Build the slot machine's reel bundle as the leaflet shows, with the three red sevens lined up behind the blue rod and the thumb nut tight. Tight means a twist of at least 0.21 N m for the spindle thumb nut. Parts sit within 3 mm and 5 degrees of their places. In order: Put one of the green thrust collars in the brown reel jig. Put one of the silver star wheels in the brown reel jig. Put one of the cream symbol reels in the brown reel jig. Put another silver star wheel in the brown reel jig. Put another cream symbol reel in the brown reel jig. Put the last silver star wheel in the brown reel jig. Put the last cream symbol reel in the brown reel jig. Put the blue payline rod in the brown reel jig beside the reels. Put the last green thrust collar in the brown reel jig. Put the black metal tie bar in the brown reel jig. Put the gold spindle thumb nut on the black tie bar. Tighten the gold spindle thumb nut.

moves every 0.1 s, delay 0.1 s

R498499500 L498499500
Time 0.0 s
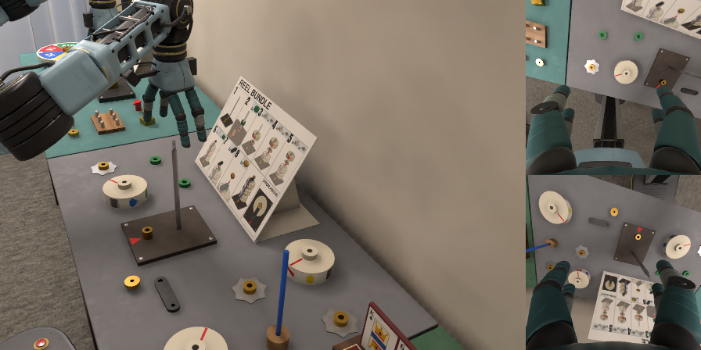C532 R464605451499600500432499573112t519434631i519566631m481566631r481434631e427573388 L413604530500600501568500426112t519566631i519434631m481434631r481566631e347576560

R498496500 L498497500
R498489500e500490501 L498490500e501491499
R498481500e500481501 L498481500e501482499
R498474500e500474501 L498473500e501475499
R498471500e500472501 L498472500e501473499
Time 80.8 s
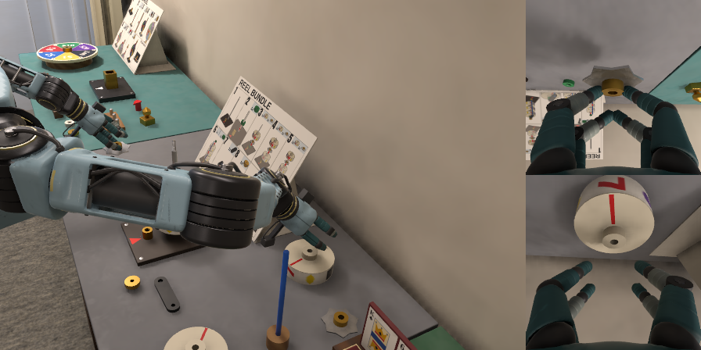C532 R540668452555574539443500582055t518464631i519536631m481535631r481465631e493591365 L412664545560574530456499590023t519518630i519479631m481494626r481506626e308595525

L546461479500512499500
L543460476500512500500
L539458474500513500500
L536455472500513500500
L532453470500513499500t500485495m500509495r500491495e527491512
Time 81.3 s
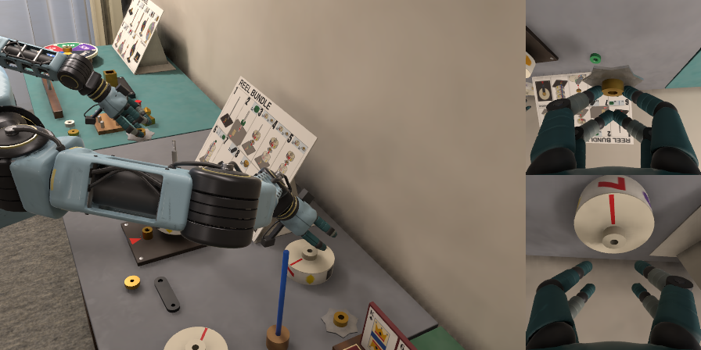C532 R540668452555574539443500582055t518464631i519536631m481535631r481465631e493590365 L433645534565574517475500597023t519518630i519479631m481494626r481506626e320595531

L529452468500513499500
L527451467500513499500
L525452465500512500500
L526454462500513500500i500524490r500491496
L527458458500514500500
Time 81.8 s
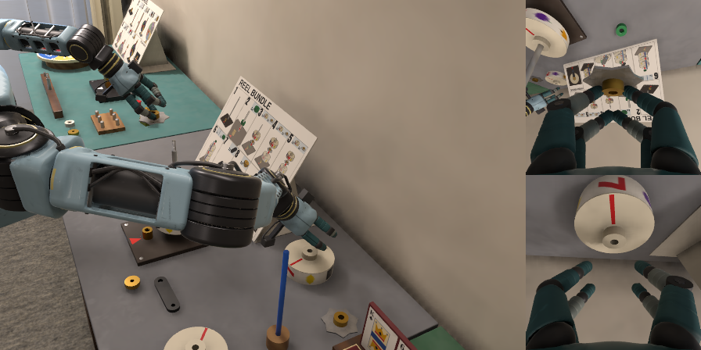C532 R540668452555574539443500582055t518464631i519536631m481535631r481465631e493590366 L444624519567574505494500600023t519519630i519480631m481494626r481506626e333590535

L527465453500514499500t499485495m500508496r500492496e541485505
L527473448499513499500
L526486445499512500500t500486495i500523490m500507496r500493496
L524497443500511500500i500523491
L520505447500510500500
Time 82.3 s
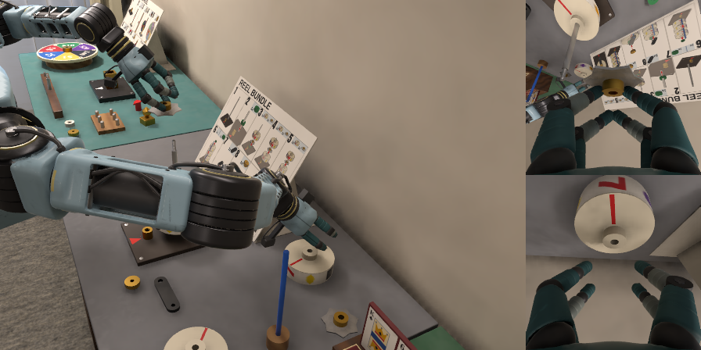C532 R540667452555574539443500582055t518464631i519536631m481535631r481465631e493590365 L455614499567574493511500599023t519519631i519480631m481494626r481506626e352585536

L516508453500509499500
L512507462499507499500
L509506471499506499500
L505504480
L503503487
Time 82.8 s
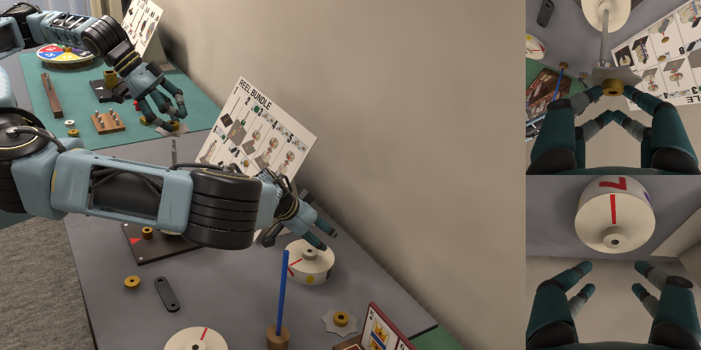C532 R540668452555574539443500582055t518464631i519536631m481535631r481465631e493590365 L461617480566574485522500597023t519519631i519480631m481494626r481506626e364587534

L500501493500501500500
L499500497
hold
hold
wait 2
L497499500
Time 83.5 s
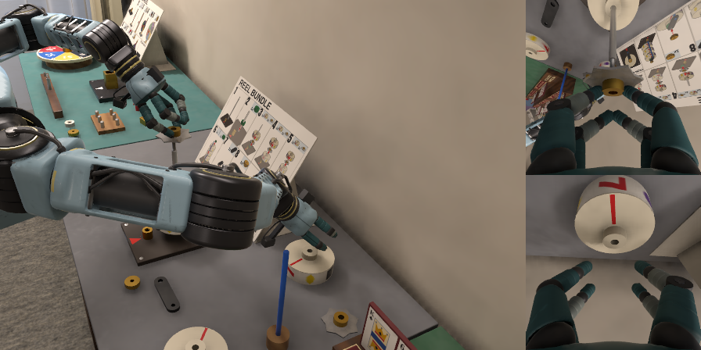C532 R540668452555574539443499582055t518464631i519536631m481535631r481465631e493591365 L462618478566574484524500597023t519519631i519480631m481494626r481506626e365587533

hold
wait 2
L498502500500501500500
L498505499
L498509499500501500500
L498512498500501500500
